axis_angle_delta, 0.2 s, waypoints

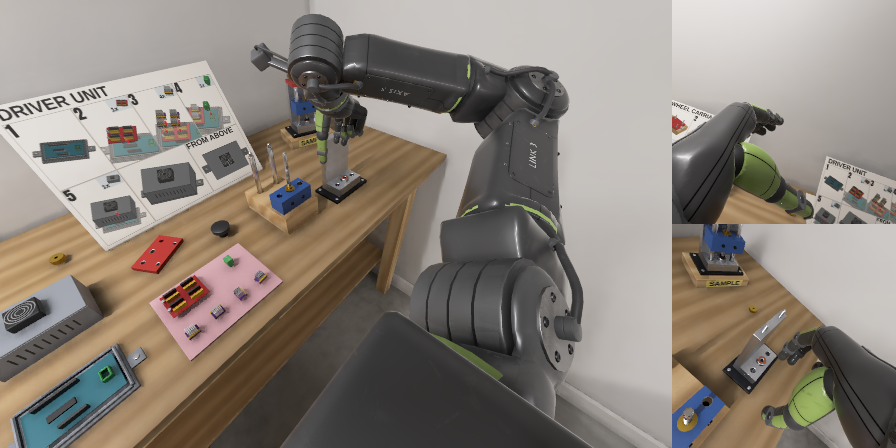R 396 -435 172, 11 -1 -99, 24 -97 4, 62, tips 15 8 124, 23 83 125, 6 86 126, -10 40 66, -22 39 59. L 397 193 466, 65 -64 -41, -76 -54 -37, 96, tips 15 12 123, 21 -106 124, 4 -106 125, -13 -107 122, -28 -104 102. Base. Head -50 45. Camera 73 -62 441, 45 -54 -71, -76 -64 0

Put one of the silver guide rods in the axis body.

right position: -0.2 4.3 3.5; rotation: -0.28 0.21 0.94 5.9; gripper: 4.0; thumb: 0.0 1.2 0.0; index: 0.0 -1.2 0.0; middle: 0.0 -1.2 0.0; ring: 0.0 0.0 0.0; little: 0.1 0.0 -0.1
left position: 0.0 0.0 0.0
base: 0.0 0.0 0.0
